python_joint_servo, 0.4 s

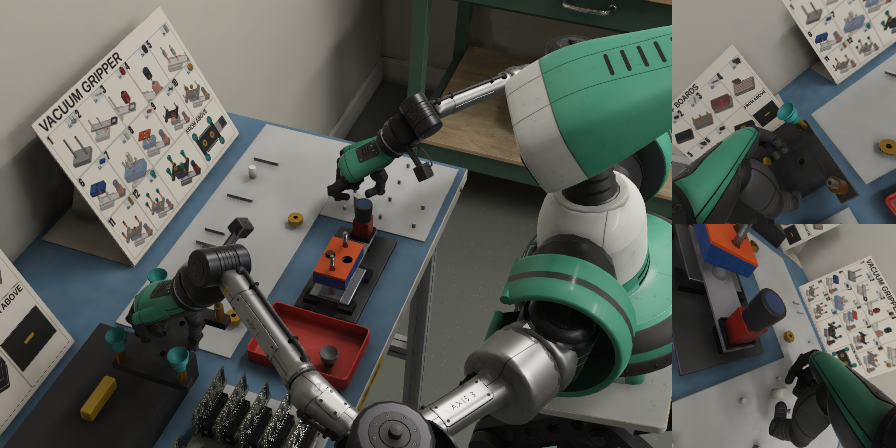R joints 77 72 -72 129 55 -62 24, 488 -207 16, 12 -21 -97, 83 55 -1, 15, tips 17 26 107, 17 68 107, 6 43 74, -10 40 66, -21 39 59. L joints 109 68 -88 102 74 -68 38, 587 304 121, -1 -1 -100, -100 -1 1, 50, tips 15 -13 124, 24 -78 125, 6 -78 126, -10 -42 56, -22 -41 51. Torso joints 189. Base. Camera 28 1088 1169, 27 -70 -66, -93 -37 0
right.servo_j([1.350, 1.262, -1.256, 2.254, 0.952, -1.084, 0.418])
right.gripper.move(0.015)
right.move_thumb(0.017, 0.026, 0.107)
right.move_index(0.017, 0.068, 0.107)
right.move_middle(0.006, 0.043, 0.074)
right.move_ring(-0.010, 0.040, 0.066)
right.move_little(-0.021, 0.039, 0.059)
left.servo_j([1.900, 1.189, -1.537, 1.789, 1.285, -1.192, 0.667])
left.gripper.move(0.050)
left.move_thumb(0.015, -0.013, 0.124)
left.move_index(0.024, -0.078, 0.125)
left.move_middle(0.006, -0.078, 0.126)
left.move_ring(-0.010, -0.042, 0.056)
left.move_little(-0.022, -0.041, 0.051)
torso.move(0.189)
base.move(0.000, 0.000, 0.000)

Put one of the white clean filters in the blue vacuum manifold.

right.servo_j([1.370, 1.264, -1.275, 2.254, 0.954, -1.081, 0.421])
right.gripper.move(0.009)
right.move_thumb(0.017, 0.031, 0.107)
right.move_index(0.017, 0.063, 0.108)
right.move_ring(-0.010, 0.041, 0.066)
left.servo_j([1.903, 1.189, -1.535, 1.790, 1.287, -1.196, 0.666])
left.gripper.move(0.036)
left.move_thumb(0.017, -0.044, 0.118)
left.move_index(0.023, -0.064, 0.123)
left.move_middle(0.006, -0.062, 0.121)
left.move_ring(-0.011, -0.042, 0.056)
left.move_little(-0.021, -0.041, 0.051)
